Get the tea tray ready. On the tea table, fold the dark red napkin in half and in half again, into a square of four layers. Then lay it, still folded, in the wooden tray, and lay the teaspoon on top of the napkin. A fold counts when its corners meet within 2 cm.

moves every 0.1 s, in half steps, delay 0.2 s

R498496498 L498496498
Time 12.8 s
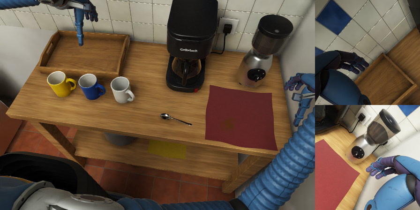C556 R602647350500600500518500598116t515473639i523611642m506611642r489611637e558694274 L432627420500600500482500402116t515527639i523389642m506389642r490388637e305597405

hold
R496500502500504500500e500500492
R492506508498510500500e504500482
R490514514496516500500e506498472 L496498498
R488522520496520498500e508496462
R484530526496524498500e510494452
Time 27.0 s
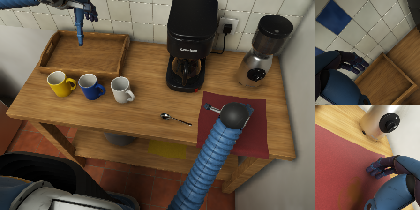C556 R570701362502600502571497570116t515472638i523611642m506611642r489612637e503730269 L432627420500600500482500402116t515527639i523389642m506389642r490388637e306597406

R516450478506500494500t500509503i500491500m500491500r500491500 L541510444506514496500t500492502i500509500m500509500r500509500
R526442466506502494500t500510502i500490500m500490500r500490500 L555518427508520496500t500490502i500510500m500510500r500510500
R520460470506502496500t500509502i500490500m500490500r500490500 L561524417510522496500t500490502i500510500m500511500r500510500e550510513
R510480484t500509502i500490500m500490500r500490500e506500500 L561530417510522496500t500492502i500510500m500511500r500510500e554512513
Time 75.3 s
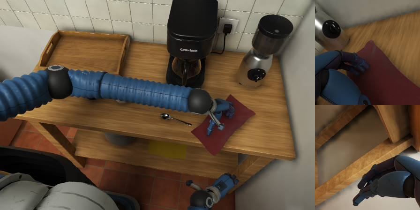C556 R570763316540591514571460558015t515527644i523556642m506556642r489557638e479697186 L556700361515598486425502434110t515520641i523396643m507394642r489395638e408645375

L482502502498478502500
L482504502498478502500m497504501
L482502502498476502500
L484502502498476502500t500496501i500501500m498502501r500503500
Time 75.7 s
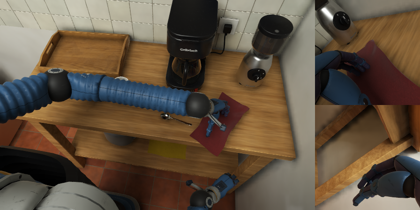C556 R570763316540591514571460558015t515527644i523556642m506556642r489557638e479697186 L554700362517598488436502423111t515521641i523396643m507394642r489395638e407647374

L484504500498478502500t500491502i499504500m500503500r500505500
L486504500498482502500t500487503i499507500m500504500
L490502500498488502500t500491502i500505500r500503500
L494502500t500495501i500502500r500504500
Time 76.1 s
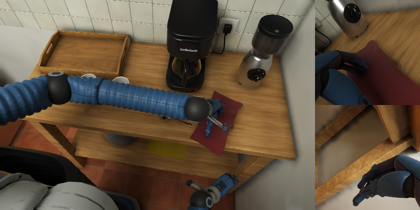C556 R570763316540591514571460558015t515527644i523556642m506556642r489557638e479697186 L551700362519598490449502414105t515517642i523399643m507395642r490399638e406650373

L496504500500496502500t500498500m499503501
Lt500500499i500499500r500503500
Lr500503500
hold
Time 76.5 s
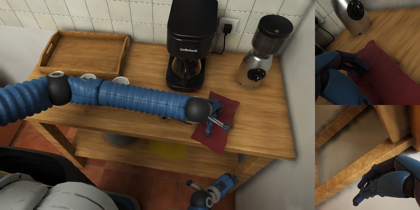C556 R570763316540591514571460558015t515527644i523556642m506556642r489557638e479697186 L550700362519598491453501412098t515513642i523403643m507397642r490402637e406650372

hold
L496478496500500500500t500496501i500502500m499504501
L492460490502500500500t500491502i500505500m499505501r500501500
L482452464510502496500t500488502i500507500m500505500r500501500
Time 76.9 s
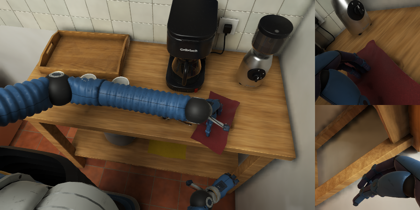C556 R570763316540591514571460558015t515527644i523556642m506556642r489557638e479697186 L550700362519598491453501412099t515514642i523402643m507398642r490404637e407650372

L471460436520504494500t500490501i500506500m500504499r500502500e494494508
L471474432522506492500t500507498i500500499m500502500r500503500e496502502
L484488462t500509500i500501500m500504500r500506500
Lt500500497i500505500m500507500r500508500
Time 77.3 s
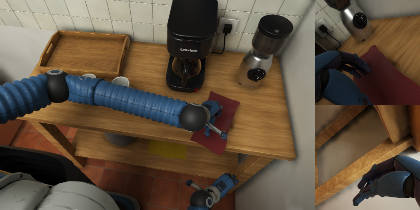C556 R570763316540591514571460558015t515527644i523556642m506556642r489557638e479697186 L547692354522597500451511414080t515502644i523409643m506405642r490406637e405649374

L500498500500500500500t500491499i500509500m500509500r500510500
Lt500488500i500510500m500510500r500510500
Li500510500m500510500r500505500
Lt500492501i500505500m500505500r500505500
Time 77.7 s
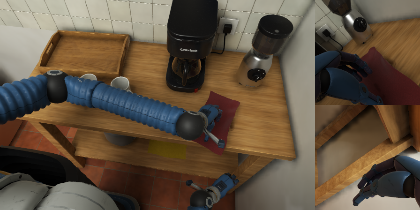C556 R570763316540591514571460558015t515527644i523556642m506556642r489557638e479697186 L546692352523597503450515415076t515505642i523415642m506413642r490416637e404650374

Lt500496500i500504500m500505500
Lt500496500m500504500
Li500503500m500501500
L496496496502500500500i500501500m500501500
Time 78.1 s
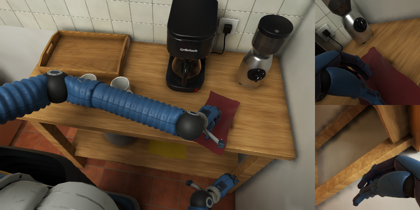C556 R570763316540591514571460558015t515527644i523556642m506556642r489557638e479697186 L546692352524597503450515415058t515496643i523423642m506422642r490422637e404650374

L490494478508502498500t500499500e500522484
L480490458514504494500i500499500e494550470
L471488432524504492500e488576452
L465490422532506490500e487590438
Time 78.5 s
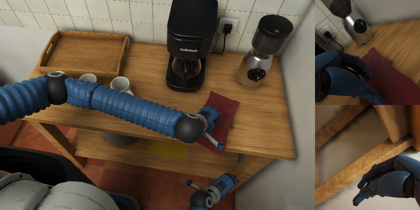C556 R570763316540591514571460558015t515527644i523556642m506556642r489557638e479697186 L545691349524597506450518416054t515493644i523425642m506424642r490423637e404651373

L471500430534506488500e487582440
L481514450536504486500e487564450
L490528470536504486500e488554456
L496536482534504488500e486550456
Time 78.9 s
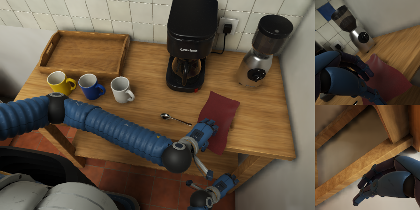C556 R570763316540591514571460558015t515527644i523556642m506556642r489557638e479697186 L539690337532591526449540424054t515493644i523424642m506424642r490423637e400667363

L500548490532502486500e482552454
L500552494530502484500e478554452
L504548506522502486500e478550452
L510536518514500490500e484540458
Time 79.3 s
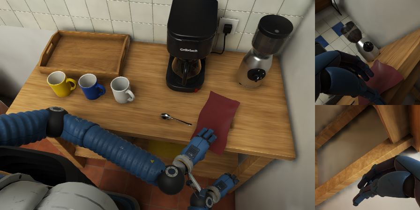C556 R570763316540591514571460558015t515527644i523556642m506556642r489557638e479697186 L539698335541579545453561437054t515492644i523424642m506424642r490423637e396678354

L514518526508500494500e496520474
L514506526e506502492
L510498522
L506496514
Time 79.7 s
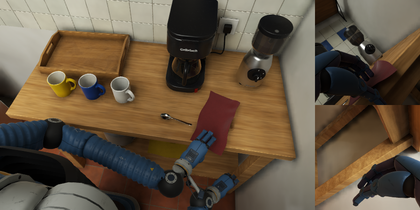C556 R570763316540591514571460558015t515527644i523556642m506556642r489557638e479697186 L542705339546572552456569443054t515492644i523424642m506424642r490423637e392686347

hold
hold
hold
L496496498t500496500i500504500m500504500r500503500
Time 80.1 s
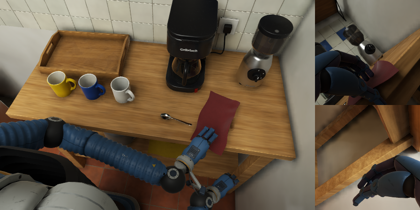C556 R570763316540591514571460558015t515527644i523556642m506556642r489557638e479697187 L543705341546572552456569443054t515492644i523424642m506424642r490423637e393685348

L496494496t500495501i500505500m500505500r500505500
L496494496t499495500i500505500m500505500r500505500
L496492496t499495500i500505500m500505500r500505500
L494492496t500496500i500505500m500505500r500505500
L494492494t500495500i500505500m500505500r500505500
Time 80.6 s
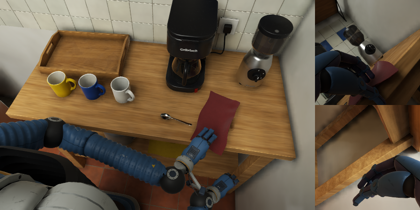C556 R570763316540591514571460558015t515527644i523556642m506556642r489557638e479697187 L543704341546572552456569443043t515487644i523429642m506429642r490428637e393685347

L496494496498500500500t500495500i500505500m500505500r500505500
L496494496t500495500i500505500m500505500r500505500
L496494496t500495500i500505500m500505500r500505500
L494494496t500495500i500505500m500505500r500505500
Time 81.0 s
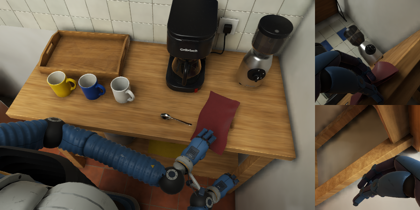C556 R570763316540591514571460558015t515527644i523556642m506556642r489557638e479697187 L543704340546572551456569442029t515480644i523436642m506436642r490435637e392686347

L494494496t500495500i500505500m500505500r500505500
L496492494t500495500i500505500m500505500r500505500e500512482
L496492494t500495500i500505500m500506500r500505500
L494494494t500496500i500506500m500506500r500505500
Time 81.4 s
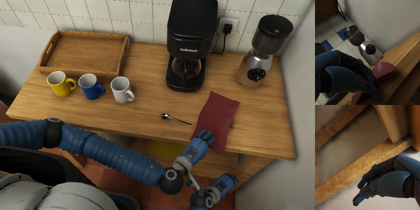C556 R570763316540591514571460558015t515527644i523556642m506556642r489557638e479697187 L542703339546572552456569442017t515474644i523443642m506442642r490441637e392686347

L494494496t500496499i500506499m500506499r500505500
L496496496500500502500t500496499i500506499m500507499r500505500
L496496496t500496499i500506499m500507499r500505500
L494494496t500495499i500505500m500506499r500505500
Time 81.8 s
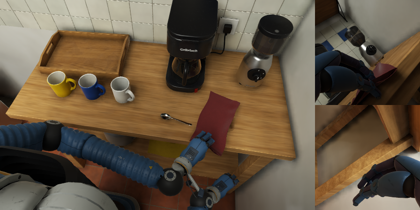C556 R570763316540591514571460558015t515527644i523556642m506556642r489557638e479697187 L541702339546572551456569442006t515469644i523449642m506448643r490448637e391688345

L494496496498500500500t500495500i500506500m500507499r500505500
L496496496t500499500i499507499m500502499r500505500
Lt500498500i499504498m499503498r500505500
Lt500492499i498505497m499505497
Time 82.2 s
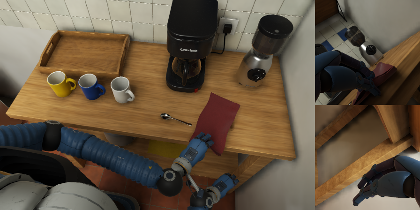C556 R570763316540591514571460558015t515527644i523556642m506556642r489557638e479697187 L541702338545573551456568442001t515467644i524452644m507450644r490453638e391688345

Lt501486499i498507496m499506497
Lt501484499i497509496
hold
hold
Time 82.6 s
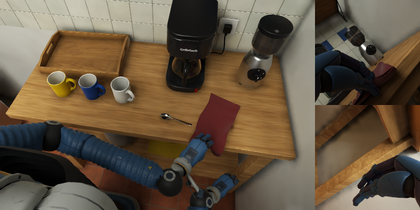C556 R570763316540591514571460558015t515527644i523556642m506556642r489557638e479697187 L541701338545573551455568442000t514467644i523452643m506451643r490456638e391688345

L500486504
L504472512
L510452526496498500500
L514438536494496498500e524474518
L516430542488494498500e530460532
L518430546484494498500e534450540
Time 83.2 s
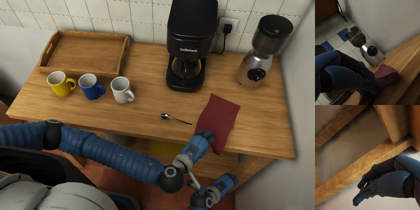C556 R570763316540591514571460558015t515527644i523556642m506556642r489557638e479697187 L542697341545574551456567441000t514466644i523452643m505452643r490458638e392687346

L519434550480494498500e532458530
L521440556478492496500e532452532
L523446560476492496500e532446536
L527454564474492498500e530436542
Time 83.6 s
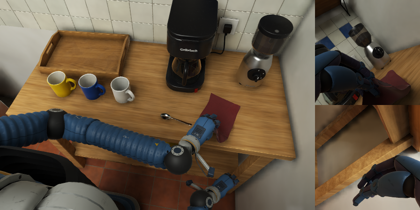C556 R570763316540591514571460558015t515527644i523556642m506556642r489557638e479697187 L546684350544578544459561432000t514466644i523452643m505452643r490458638e398678354

L527478570470494500500e528430546
L527498572466494502500e523426550
L525520568464496506500e522428544
L523536560464498506500e520434538
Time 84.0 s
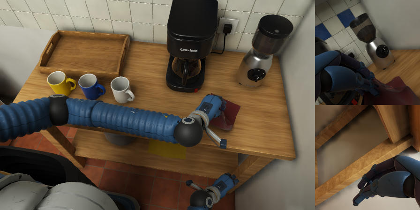C556 R570763316540591514571460558015t515527644i523556642m506556642r489557638e479697187 L552676363543585531464547420000t514466644i523452643m505452643r490458638e403665363

L519544552468500506500e518448526
L516546544472500506500e516460516
L510534528478500504500e514470508
L504518518486500502500e512478506
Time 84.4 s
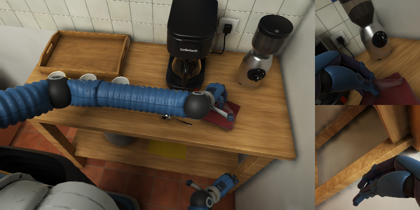C556 R570763316540591514571460558015t515527644i523556642m506556642r489557638e479697186 L558684375539592509464524410000t514466644i523452643m505452643r490458638e406652371

L500506508494500500500e508488502
hold
hold
hold
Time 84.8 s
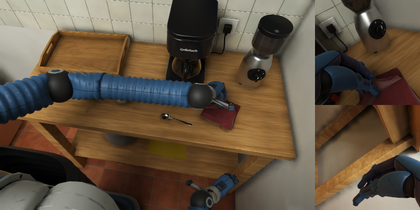C556 R570763316540591514571460558015t515527644i523556642m506556642r489557638e479697186 L559690379537593499464513408000t514466644i523452643m505452642r490458638e407647373

hold
hold
L500500502498502500500
L504502508494506500500
L506506516490510500500
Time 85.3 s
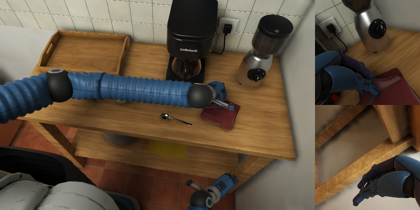C556 R570763316540591514571460558015t515527644i523556642m506556642r489557638e479697186 L559690379537593499464513408000t514466644i523452643m505452642r490458638e407647373

L508510522488512500500
L510514524488512500500e510478506
L512514522488514500500e514462512
L510512522488512500500e516470506
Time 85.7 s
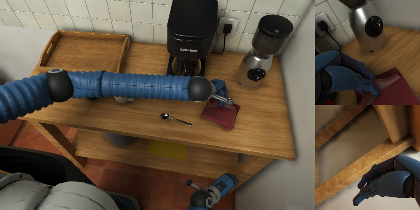C556 R570763316540591514571460558015t515527644i523556642m506556642r489557638e479697186 L561693382536593489457506410000t514466644i523452643m505452642r490458638e407647373

L508512518488510500500e516488496
L504508512492508500500
L502504508496504500500
L500500502498502500500
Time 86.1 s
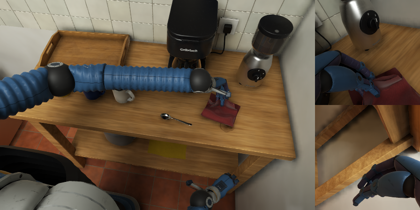C556 R570763316540591514571460558015t515527644i523556642m506556642r489557638e479697186 L564697386534592479450498414000t514466644i523452643m505452642r490458638e409642375

hold
hold
hold
Lt501492499i499504497m500501498r499496500
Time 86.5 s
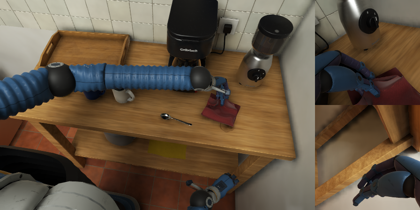C556 R570763316540591514571460558015t515527644i523556642m506556642r489557638e479697186 L564697387533591477448497414000t514466644i523452643m505452642r490458638e410642375

Lt501504500i500494498m501493499r499487500
Lt500512501i500488499m501488500r500482500
Lt500514501i500487500m500488501
Li500492500r500492500
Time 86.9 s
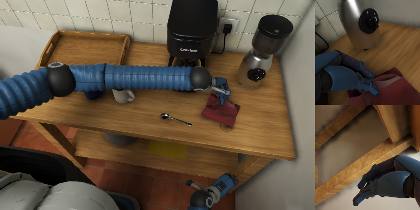C556 R570763316540591514571460558015t515527644i523556642m506556642r489557638e479697186 L564697387533591477448497414004t515467644i523449642m506448641r489449638e410642375

Lt500503500i500498500m500498500
hold
hold
hold
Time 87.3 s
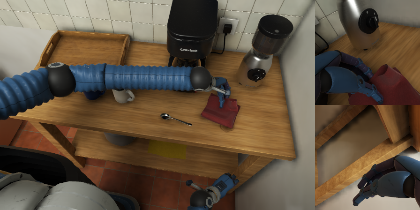C556 R570763316540591514571460558015t515527644i523556642m506556642r489557638e479697186 L564697387533591477448497414025t515479645i523439642m506438642r489438638e410642375

L498496500
L498494502502498500500
L500494506506498498500
L502494510512496496500
L502492514516494496500
L502492516516494496500
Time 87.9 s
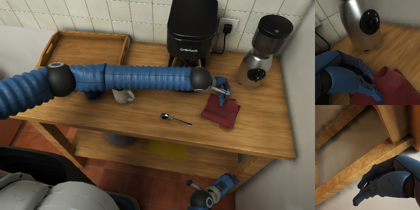C556 R570763316540591514571460558015t515527644i523556642m506556642r489557638e479697186 L565697388534592480449500414025t515479645i523439642m506438642r489438638e410642375

L504490518518494496500
L504484520520492496500
L504476518520492494500
L500466512516492494500e508486502
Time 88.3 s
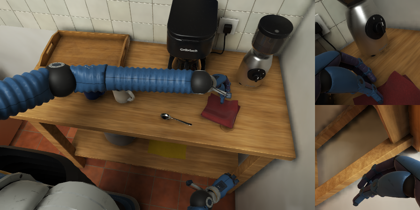C556 R570763316540591514571460558015t515527644i523556642m506556642r489557638e479697186 L566696393537592493453512412025t515479645i523439642m506438642r489437638e410641375

L498460506512494494500
L498464502508498496500
L498476502504498498500
L498486500
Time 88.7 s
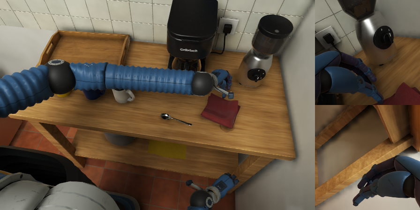C556 R570763316540591514571460558015t515527644i523556642m506556642r489557638e479697186 L567690396541591504458523412025t515479645i523439642m506438642r489437638e410639376

hold
hold
L488494490500502502500t500502500i500497500m500498500r500498500
L478492480498504506500t500506500i500494500m500494500r500494500
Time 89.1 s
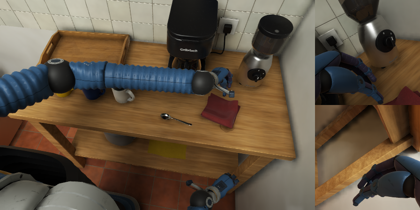C556 R570763316540591514571460558015t515527644i523556642m506556642r489557638e479697186 L567688396542591505459524412025t515479645i523439642m506438642r489437638e410638376

L464492466494506510500t500507499i500493500m500493500r500493500
L454492454492506514500e482492516
L451494449490508518500e482488516
L453496450490508518500t500502500e488492512
